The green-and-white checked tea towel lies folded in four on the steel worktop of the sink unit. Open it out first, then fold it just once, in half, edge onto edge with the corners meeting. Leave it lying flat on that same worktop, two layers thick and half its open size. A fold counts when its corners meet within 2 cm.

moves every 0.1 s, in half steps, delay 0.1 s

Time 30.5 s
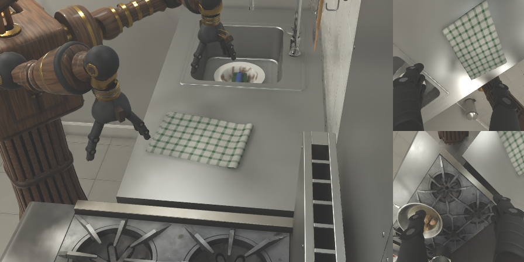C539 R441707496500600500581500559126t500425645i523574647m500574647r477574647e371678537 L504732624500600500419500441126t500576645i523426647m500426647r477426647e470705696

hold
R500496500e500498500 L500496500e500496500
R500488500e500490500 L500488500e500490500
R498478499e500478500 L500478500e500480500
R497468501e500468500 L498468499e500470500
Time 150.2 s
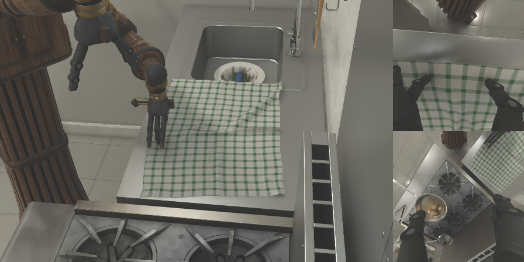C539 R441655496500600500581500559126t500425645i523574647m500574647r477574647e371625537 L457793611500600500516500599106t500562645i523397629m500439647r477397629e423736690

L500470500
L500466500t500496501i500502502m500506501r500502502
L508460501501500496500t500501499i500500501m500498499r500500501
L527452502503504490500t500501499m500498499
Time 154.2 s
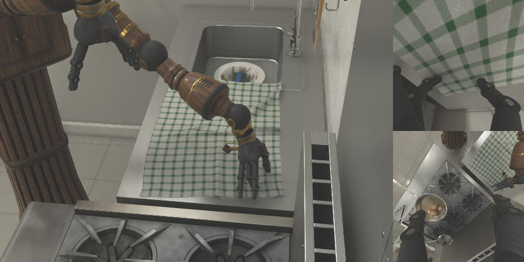C539 R441655497500600500581500559126t500425645i523574647m500574647r477574647e371625537 L539793545531593482550500586067t500545645i523398629m500460646r477402633e457714607

L482508477502506501500
L482508477502506501500m500494501
L484508478502506501500t500498500m500493501
L485508481502504501500t500499500m500492501
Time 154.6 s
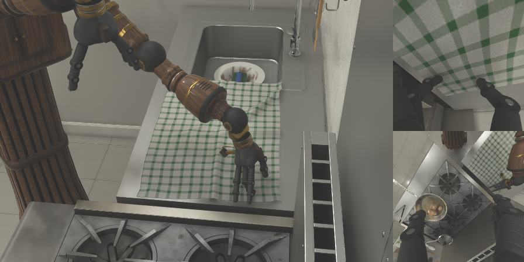C539 R441655496500600500581500559126t500425645i523574647m500574647r477574647e371625537 L536793540530593480554500584066t500545645i523398629m500461646r477402633e456713604

L489508488502502501500m500491501
L493506496m500491501
L496494501m500490501
L497480501
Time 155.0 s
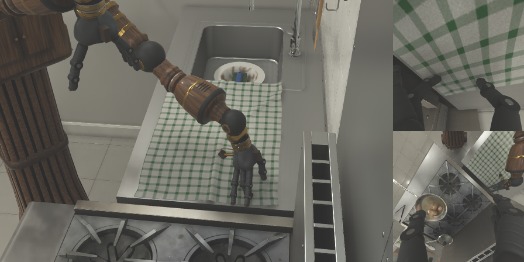C539 R441655496500600500581500559126t500425645i523574647m500574647r477574647e371625537 L534793538530593480556500583070t500544645i523398629m500457647r477402633e455712602

L500466500m500499500
L497462503m500504499
L487456515508500509500m500505499
L476450528513500517500m500504500
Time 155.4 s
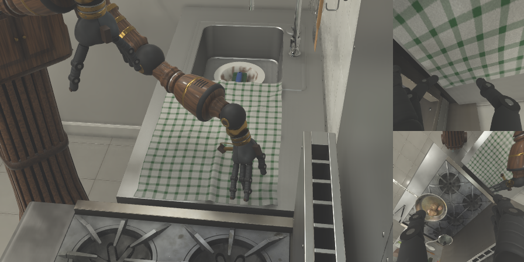C539 R441655496500600500581500559126t500425645i523574647m500574647r477574647e371625537 L534786539529594482556499583073t500544645i523398629m500454647r477402633e454716605

L475446532515500518500
L473448533517498518500
L473448531517498518500m500501500
L474452529513500517500
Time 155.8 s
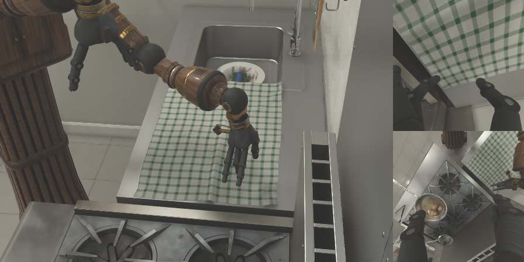C539 R441655496500600500581500559126t500425645i523574647m500574647r477574647e371625537 L528774546516598493555497583070t500544645i523398629m500457647r477402633e454717607

L483470520507500511500
L493488508
hold
L500500500502500501500
